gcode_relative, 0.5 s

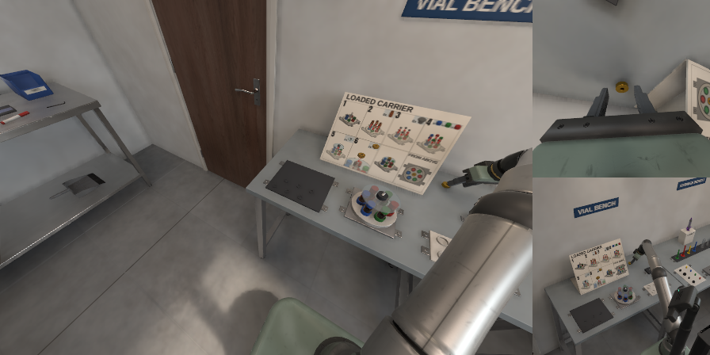R 764 -219 50, 37 19 -91, -45 89 1, 46. Base. Camera 2 190 557, 60 35 -72, 50 -86 0

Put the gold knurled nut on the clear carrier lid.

G91 G1 X9.5 Y4.2 Z-8.2 A-0.1 B0.0 C2.0 S45.8
